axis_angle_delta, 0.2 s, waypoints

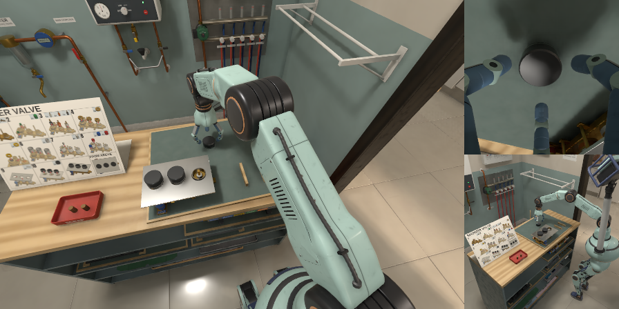R 626 116 68, -1 0 -100, -99 12 1, 74, tips 0 -45 146, 39 22 147, -39 22 146. Base. Head -17 52. Camera 44 188 669, 59 -18 -78, -30 -96 0

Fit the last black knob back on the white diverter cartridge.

position: 0.0 0.1 -0.5; rotation: -0.04 -1.00 0.05 0.1; gripper: 7.4; thumb: 0.0 0.0 0.0; index: 0.1 0.0 0.0; middle: 0.0 0.0 0.0
base: 0.0 0.0 0.0
